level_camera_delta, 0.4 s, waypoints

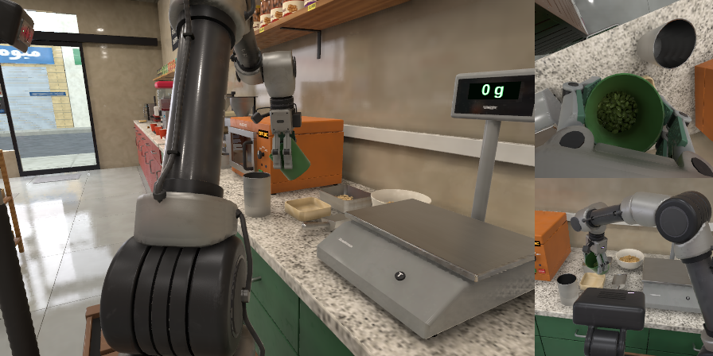R 49 173 896, 7 99 14, 21 -15 97, 81. Camera 1255, 0 25 97, 100 1 0

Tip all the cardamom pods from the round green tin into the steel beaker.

R496514578499507467491
